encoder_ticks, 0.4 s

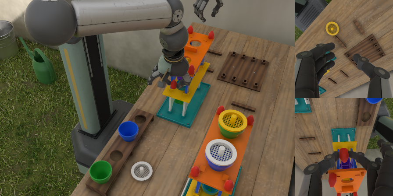R joints 111 58 -116 122 -66 15 -29, 437 -219 269, -5 25 -97, -100 -6 4, 16, tips 0 -17 144, 23 77 145, 0 16 146, -23 80 145. L joints 119 53 -124 132 -72 6 30, 400 255 263, 0 0 -100, 70 72 0, 40, tips 0 29 145, 23 -28 147, 0 -28 147, -23 -28 147. Torso joints 769. Base. Camera 679 -890 943, -31 62 -72, 90 44 -1
3314,2703,732,3433,1300,2215,1724,16,0,-17,144,23,77,145,0,16,146,-23,80,145,3400,2653,642,3549,1232,2115,2394,40,0,29,145,23,-28,147,0,-28,147,-23,-28,147,769,0,0,2048

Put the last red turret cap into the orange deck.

3399,2583,748,3469,1275,2349,1548,1,0,-6,140,23,77,145,0,-2,138,-23,80,145,3399,2653,641,3549,1233,2113,2394,41,0,30,145,23,-27,147,0,-29,146,-23,-28,147,770,0,0,2048
